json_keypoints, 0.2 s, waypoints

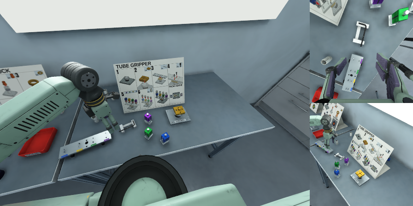R 524 135 135, 0 0 -100, -87 -50 0, 80. Base. Head -12 48. Camera 233 -17 547, 65 -14 -74, -21 -98 0
{"arm": {"points": [523.4, 135.4, 254.8, 567.1, 160.1, 134.9, 480.6, 110.7, 134.6]}, "base": [0.0, 0.0, 0.000], "head": [-0.211, 0.837]}

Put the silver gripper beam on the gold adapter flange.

{"arm": {"points": [517.4, 181.1, 248.6, 562.7, 201.7, 128.5, 471.9, 160.7, 128.6]}, "base": [0.0, 0.1, 0.000], "head": [-0.212, 0.836]}
